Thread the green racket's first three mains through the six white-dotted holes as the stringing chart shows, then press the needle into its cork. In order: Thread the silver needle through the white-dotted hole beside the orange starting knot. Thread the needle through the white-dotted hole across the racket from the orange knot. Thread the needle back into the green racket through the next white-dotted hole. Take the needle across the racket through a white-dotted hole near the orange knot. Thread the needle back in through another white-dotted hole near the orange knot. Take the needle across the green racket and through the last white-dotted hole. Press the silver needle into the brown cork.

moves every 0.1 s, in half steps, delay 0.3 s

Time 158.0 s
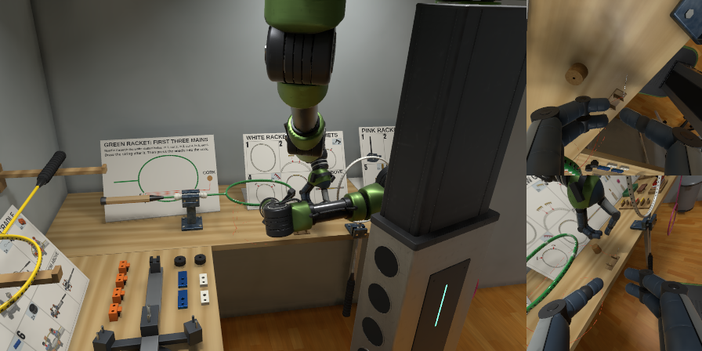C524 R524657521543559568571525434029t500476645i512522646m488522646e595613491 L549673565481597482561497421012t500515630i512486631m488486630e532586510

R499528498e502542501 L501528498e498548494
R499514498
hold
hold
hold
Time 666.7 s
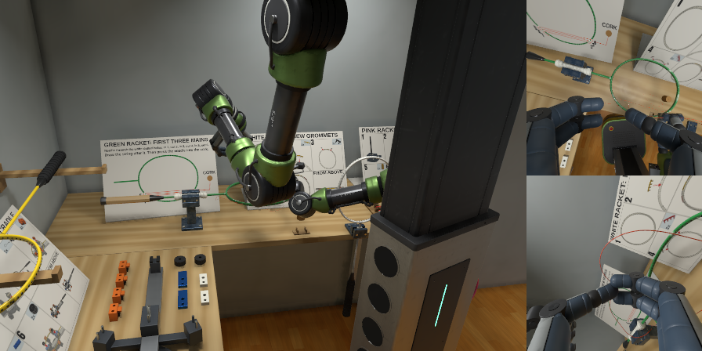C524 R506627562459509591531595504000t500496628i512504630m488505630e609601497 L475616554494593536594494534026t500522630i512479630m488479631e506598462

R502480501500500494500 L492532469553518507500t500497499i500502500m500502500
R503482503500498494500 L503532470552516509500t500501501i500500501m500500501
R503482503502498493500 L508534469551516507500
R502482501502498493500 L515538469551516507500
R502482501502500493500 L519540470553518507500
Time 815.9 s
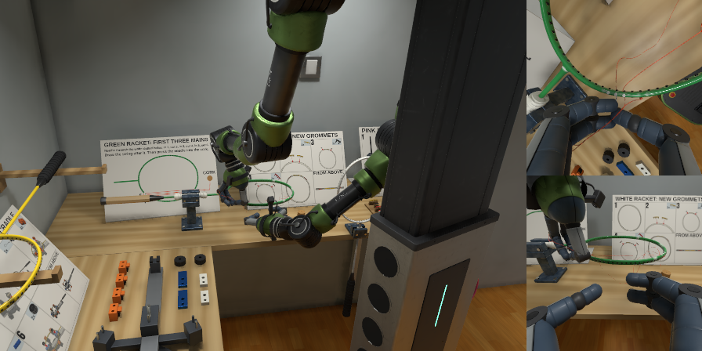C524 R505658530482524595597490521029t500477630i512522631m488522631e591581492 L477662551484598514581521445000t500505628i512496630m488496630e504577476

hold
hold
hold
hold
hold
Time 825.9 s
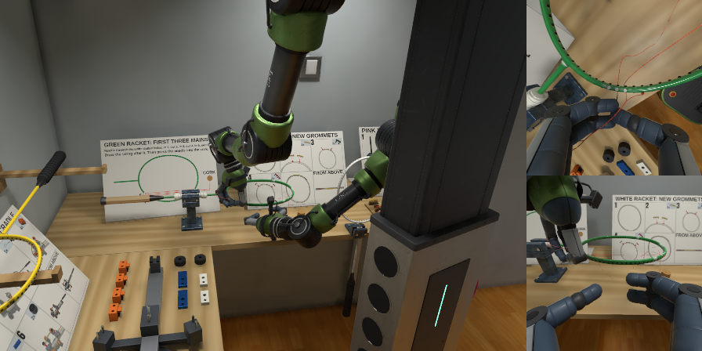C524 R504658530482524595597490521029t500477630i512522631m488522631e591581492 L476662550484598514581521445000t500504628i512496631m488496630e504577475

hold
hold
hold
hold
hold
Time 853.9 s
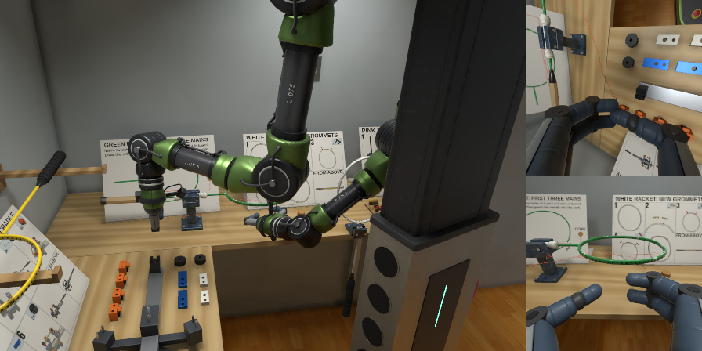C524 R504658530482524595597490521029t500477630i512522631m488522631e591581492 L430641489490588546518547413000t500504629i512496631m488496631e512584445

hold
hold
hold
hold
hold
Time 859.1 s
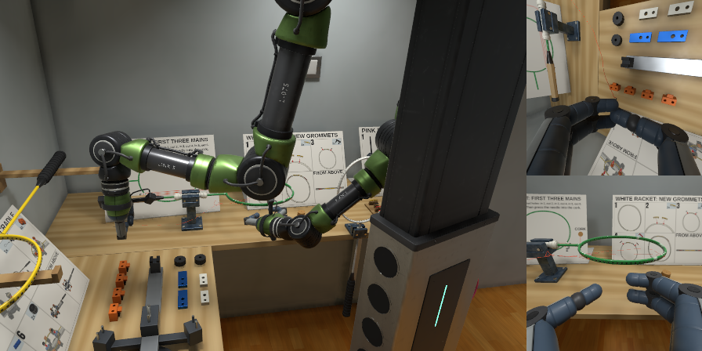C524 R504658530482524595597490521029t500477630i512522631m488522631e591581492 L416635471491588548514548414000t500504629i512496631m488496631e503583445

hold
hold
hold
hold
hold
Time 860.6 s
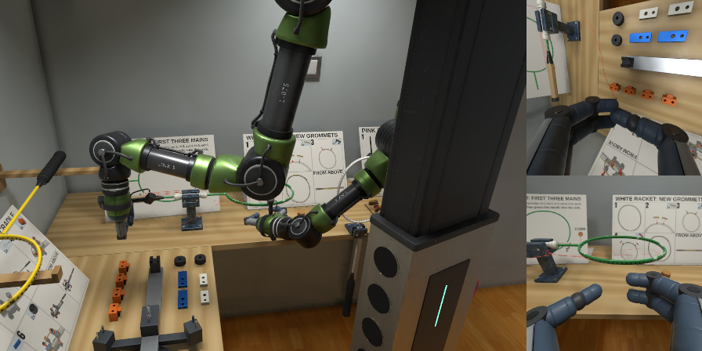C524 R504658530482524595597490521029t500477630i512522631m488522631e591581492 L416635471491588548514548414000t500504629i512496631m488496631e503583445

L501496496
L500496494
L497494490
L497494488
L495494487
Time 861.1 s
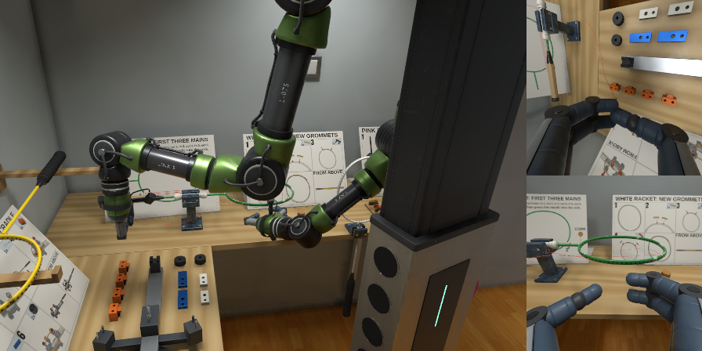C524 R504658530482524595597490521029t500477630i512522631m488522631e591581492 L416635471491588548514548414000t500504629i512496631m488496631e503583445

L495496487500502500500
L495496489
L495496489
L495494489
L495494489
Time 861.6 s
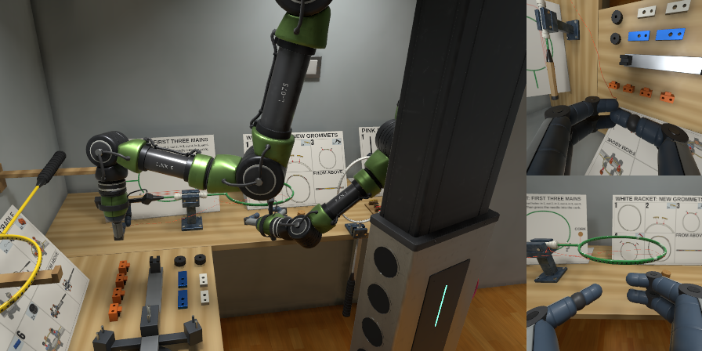C524 R504658530482524595597490521029t500477630i512522631m488522631e591581492 L415635469492587548514548414000t500504629i512496631m488496631e502583445

L493494487
L493494487
L493494487
L495494487
L496494486
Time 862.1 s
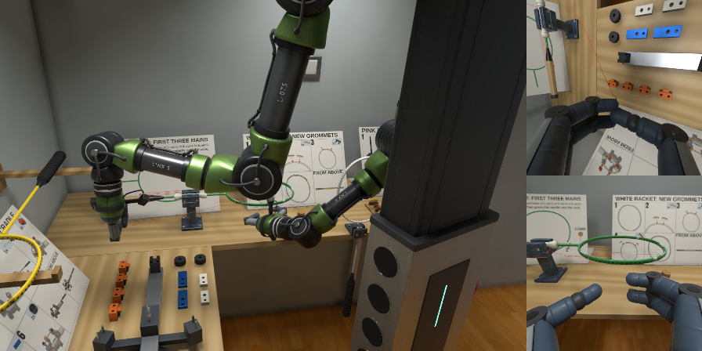C524 R504658530482524595597490521029t500477630i512522631m488522631e591581492 L413634467492587548513548414000t500504629i512496631m488496631e500583445

L497494488
L497496488500502500500
L495496489
L495496487
L495494487
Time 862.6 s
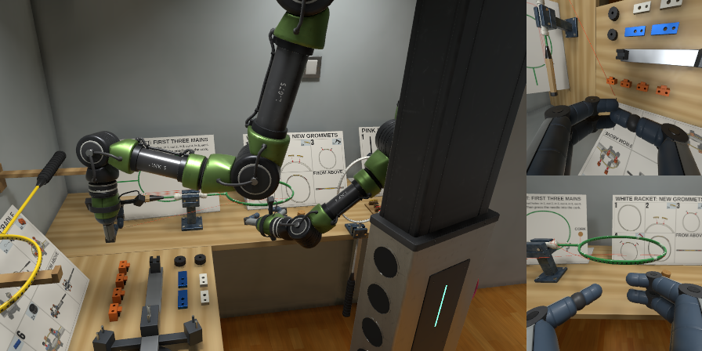C524 R504658530482524595597490521029t500477630i512522631m488522631e591581492 L412633465492587548513548414000t500504629i512496631m488496631e499582445

L495494489
L504498501
L507500504
hold
hold
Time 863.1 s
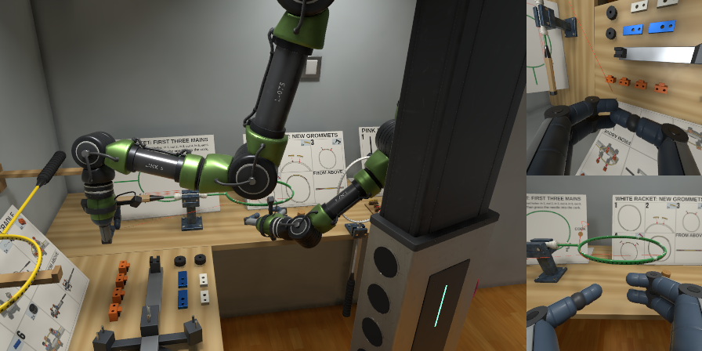C524 R504658530482524595597490521029t500477630i512522631m488522631e591581492 L410633463493587548512548413000t500504629i512496631m488496631e498582444

hold
hold
hold
hold
hold
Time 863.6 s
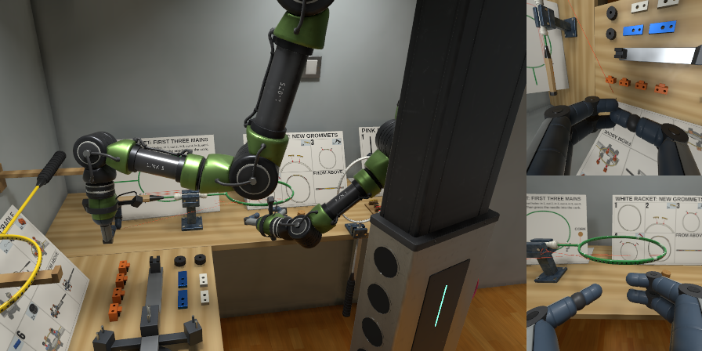C524 R504658530482524595597490521029t500477630i512522631m488522631e591581492 L411633463493588548512548413000t500504629i512496631m488496631e498582444

hold
hold
hold
hold
hold
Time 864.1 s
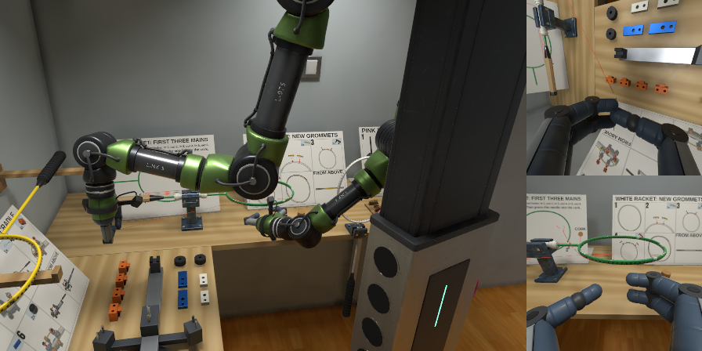C524 R504658530482524595597490521029t500477630i512522631m488522631e591581492 L411633463493588548512548413000t500504629i512496631m488496631e498582444

hold
hold
hold
hold
hold
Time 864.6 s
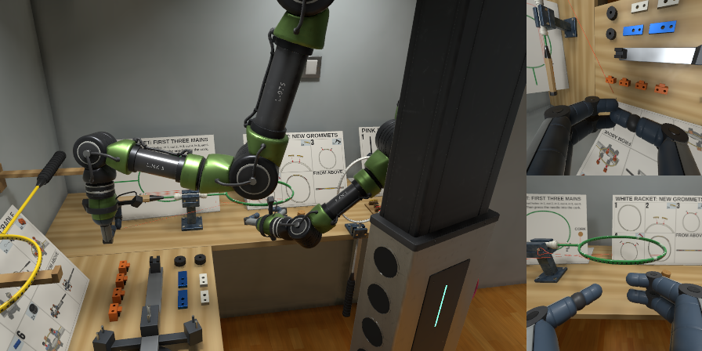C524 R504658530482524595597490521029t500477630i512522631m488522631e591581492 L411633463493588548512548413000t500504629i512496631m488496631e498582444

hold
hold
hold
hold
hold
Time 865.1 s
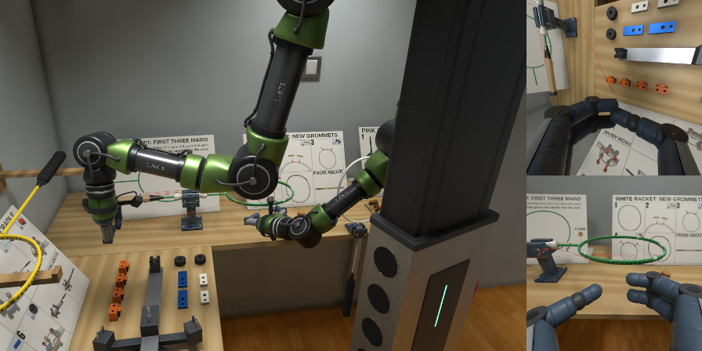C524 R504658530482524595597490521029t500477630i512522631m488522631e591581492 L411633463493588548512548413000t500504629i512496631m488496631e498582444

hold
hold
hold
hold
hold
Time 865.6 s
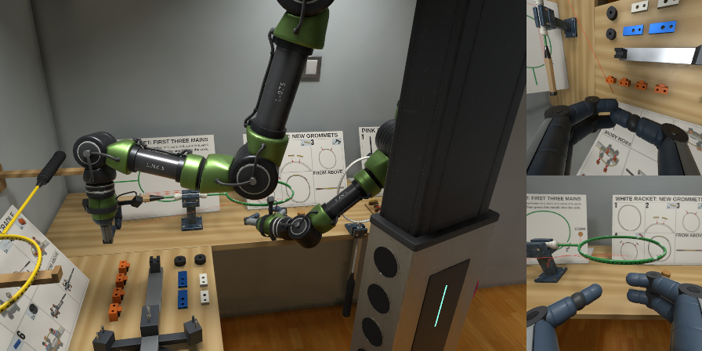C524 R504658530482524595597490521029t500477630i512522631m488522631e591581492 L411633463493588548512548413000t500504629i512496631m488496631e498582444

hold
hold
hold
hold
hold
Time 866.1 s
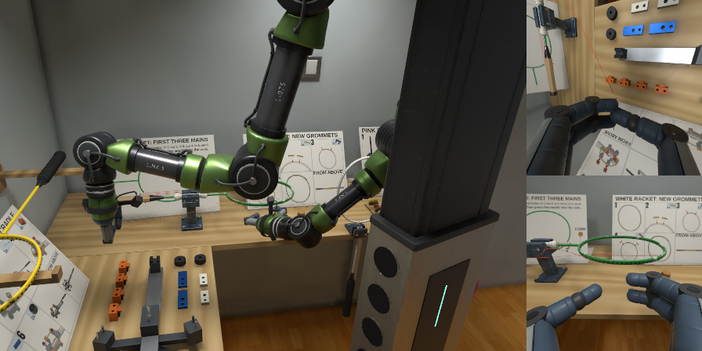C524 R504658530482524595597490521029t500477630i512522631m488522631e591581492 L411633463493588548512548413000t500504629i512496631m488496631e498582444

hold
hold
hold
hold
hold
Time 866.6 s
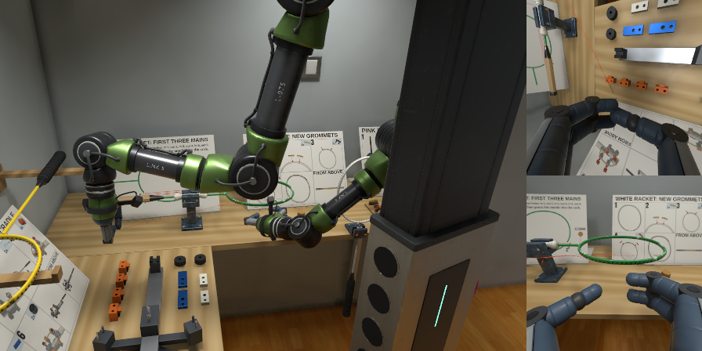C524 R504658530482524595597490521029t500477630i512522631m488522631e591581492 L411633463493588548512548413000t500504629i512496631m488496631e498582444

hold
hold
hold
hold
hold
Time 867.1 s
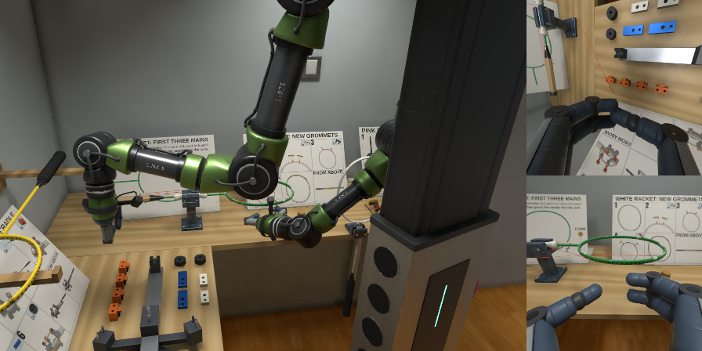C524 R504658530482524595597490521029t500477630i512522631m488522631e591581492 L411633463493588548512548413000t500504629i512496631m488496631e498582444

hold
hold
hold
hold
hold
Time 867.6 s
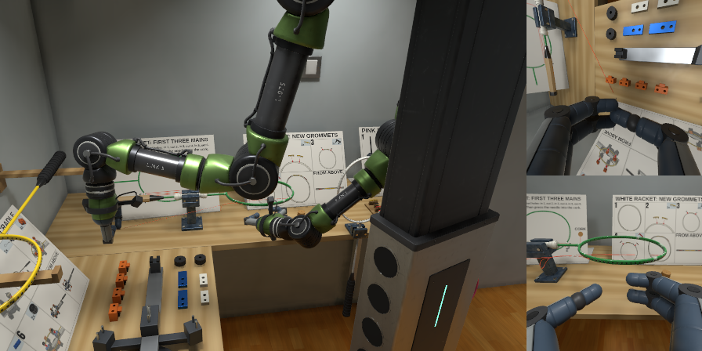C524 R504658530482524595597490521029t500477630i512522631m488522631e591581492 L411633463493588548512548413000t500504629i512496631m488496631e498582444

hold
hold
hold
hold
hold
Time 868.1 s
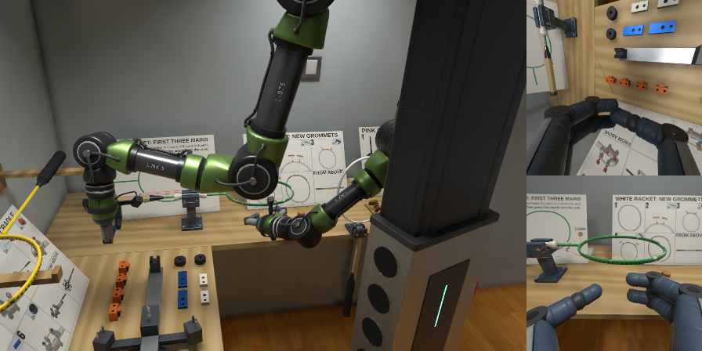C524 R504658530482524595597490521029t500477630i512522631m488522631e591581492 L411633463493588548512548413000t500504628i512496631m488496631e498582444

hold
hold
hold
hold
hold
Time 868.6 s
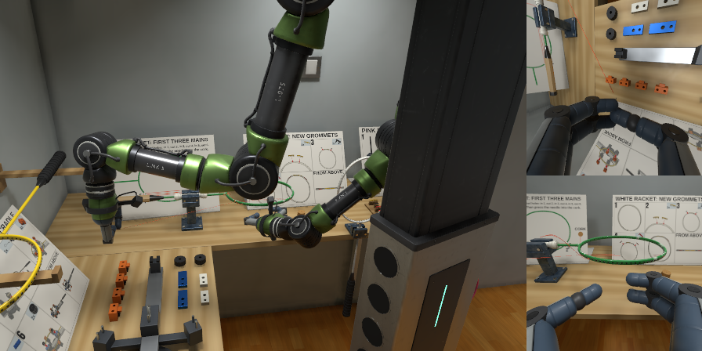C524 R504658530482524595597490521029t500477630i512522631m488522631e591581492 L411633463493588548512548413000t500504628i512496631m488496631e498582444

hold
L508500506
L514502515500502500500
L520502522500504500500
L523502525
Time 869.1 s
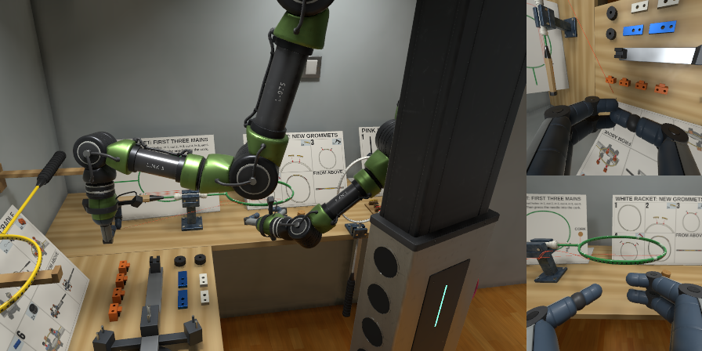C524 R504658530482524595597490521029t500477630i512522631m488522631e591581492 L411633463493588548512548413000t500504629i512496631m488496631e498582444

L519502518502504499500
hold
hold
L502498501
hold
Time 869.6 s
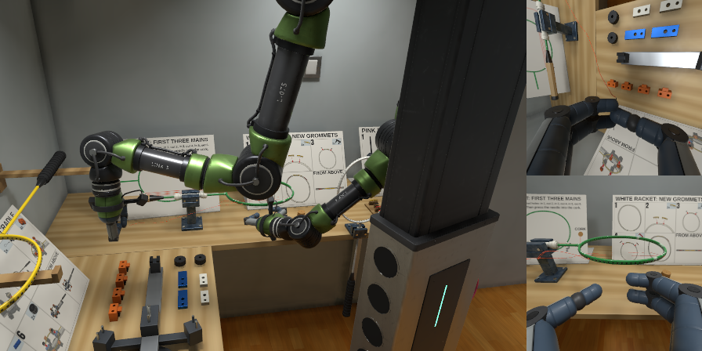C524 R504658530482524595597490521029t500477630i512522631m488522631e591581492 L413634467493588548511548413000t500504629i512496631m488496631e500583445

hold
hold
hold
hold
hold
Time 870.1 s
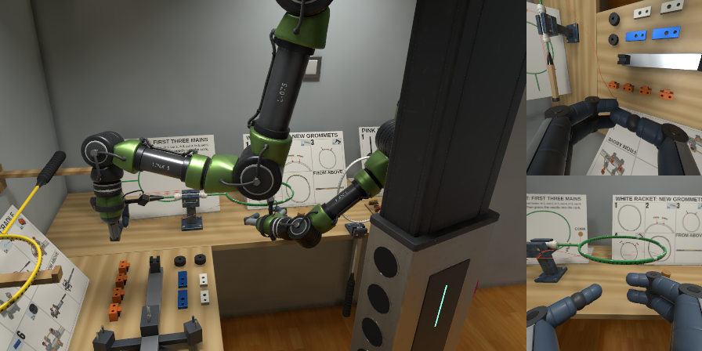C524 R504658530482524595597490521029t500477630i512522631m488522631e591581492 L414634467494587549511549413000t500504629i512496631m488496631e501583445

hold
hold
hold
hold
hold
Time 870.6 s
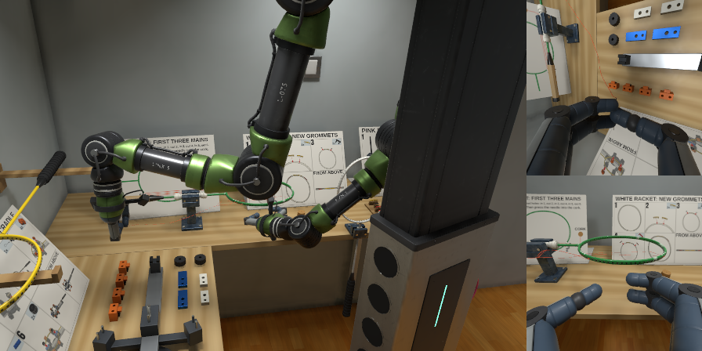C524 R504658530482524595597490521029t500477630i512522631m488522631e591581492 L414634468494587549511549413000t500504628i512496631m488496631e501583445

hold
hold
hold
hold
hold
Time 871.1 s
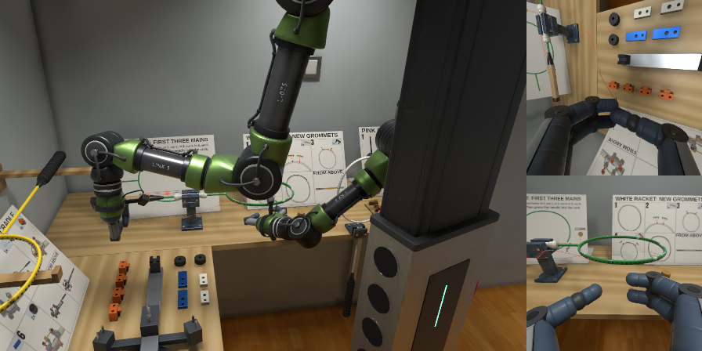C524 R504658530482524595597490521029t500477630i512522631m488522631e591581492 L414634468494587549511549413000t500504628i512496631m488496631e501583445

hold
hold
hold
hold
hold
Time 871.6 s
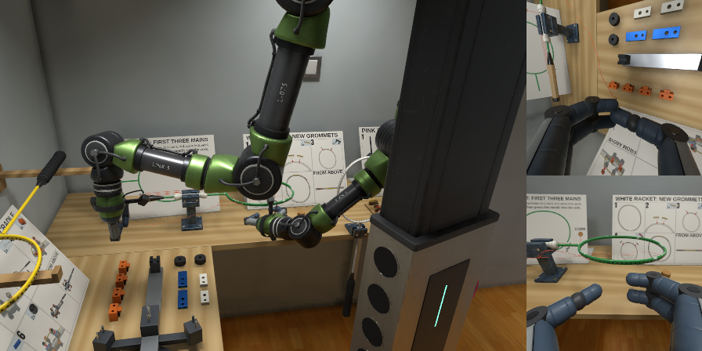C524 R504658530482524595597490521029t500477630i512522631m488522631e591581492 L414634468494587549511549413000t500504628i512496631m488496631e501583445

hold
hold
hold
hold
hold
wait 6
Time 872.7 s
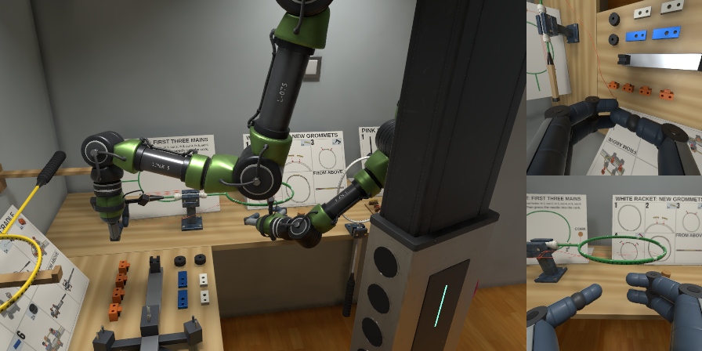C524 R504658530482524595597490521029t500477630i512522631m488522631e591581492 L414634468494587549511549413000t500504628i512496631m488496631e501583445

hold
hold
hold
hold
hold
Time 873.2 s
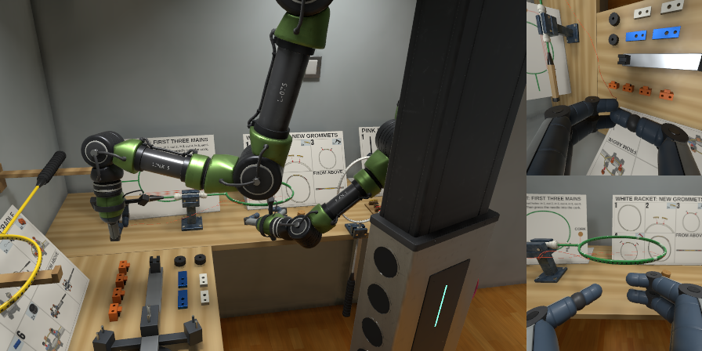C524 R504658530482524595597490521029t500477630i512522631m488522631e591581492 L414634468494587549511549413000t500504628i512496631m488496631e501583445

hold
hold
hold
hold
L508496514498506501500
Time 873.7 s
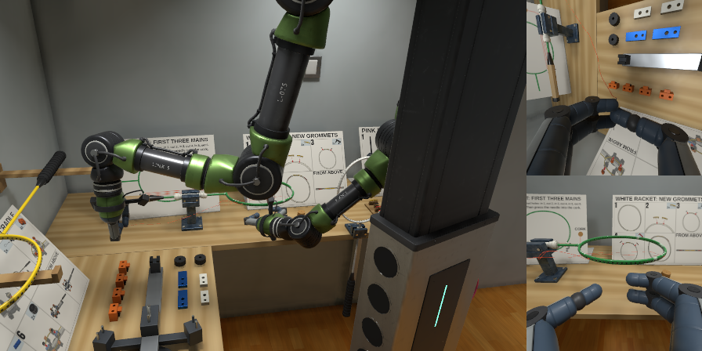C524 R504658530482524595597490521029t500477630i512522631m488522631e591581492 L414634468494587549511549413000t500504628i512496631m488496631e501583445

L514496529498514501500
L520494555498526501500
L527494573498534501500
L529492588498540501500
L532490593498544501500
L537490596498548501500
L542490597498550501500
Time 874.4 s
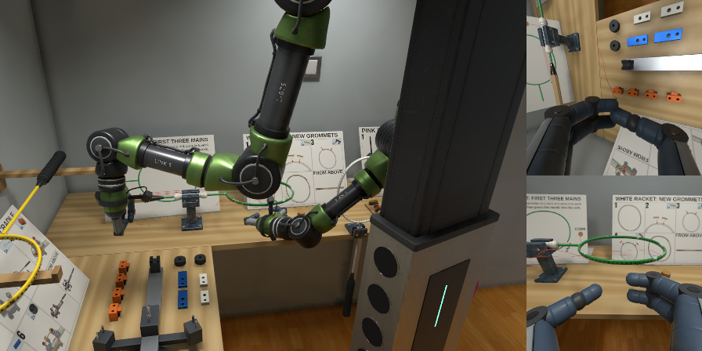C524 R504658530482524595597490521029t500477630i512522631m488522631e591581492 L416634473498588548503548412000t500504628i512496631m488496631e501583446

L546492598498554501500
L550496597496558501500
L550506590497564503500
L550514580497566503500
L547522570497568503500
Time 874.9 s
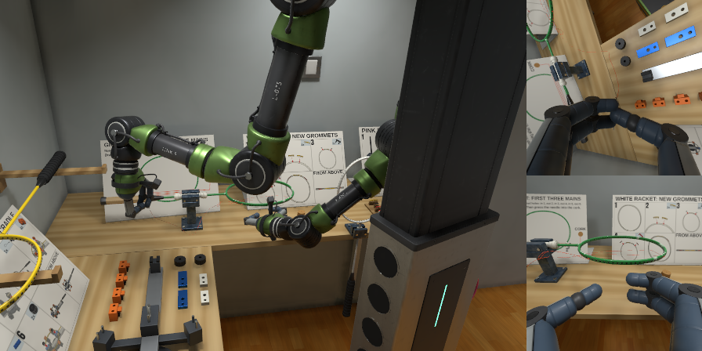C524 R504658530482524595597490521029t500477630i512522631m488522631e591581492 L423632493514589544473546415000t500504628i512496631m488496631e500582450

L547526562497568503500
L546526558497568505500
L545526554497568505500
L545526554498570507500
L545528554498570507500
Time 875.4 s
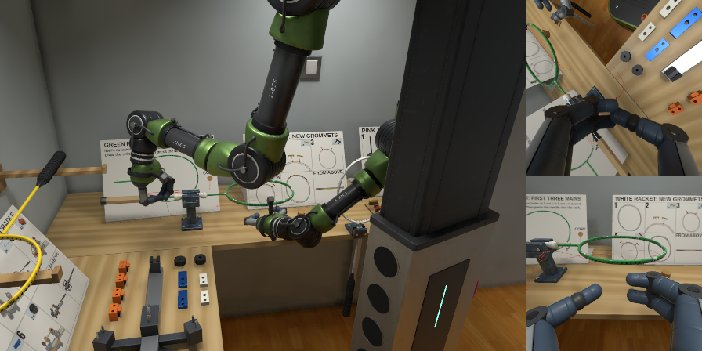C524 R504658530482524595597490521029t500477630i512522631m488522631e591581492 L432635507528590533442543431000t500504628i512496631m488496631e499582455

L547530554500568506500
L547534554499568504500
L547536548499568504500
L548538543500568506500
L549542537502568506500
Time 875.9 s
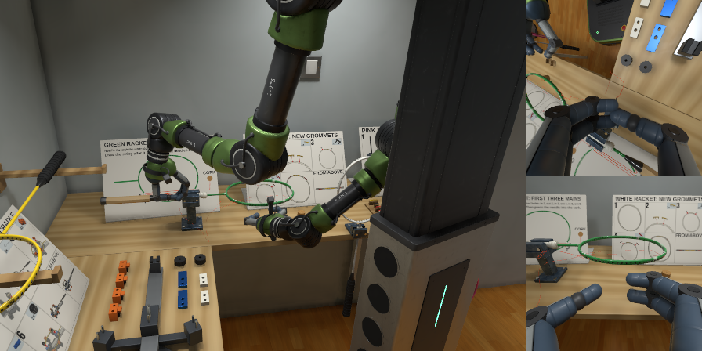C524 R504658530482524595597490521029t500477630i512522631m488522631e591581492 L441641518537592514414539468000t500504628i512496631m488496631e500581459

L548546535502568506500
L548550533501568504500
L545550532501564504500
L538544527503554503500
L530534519503542503500
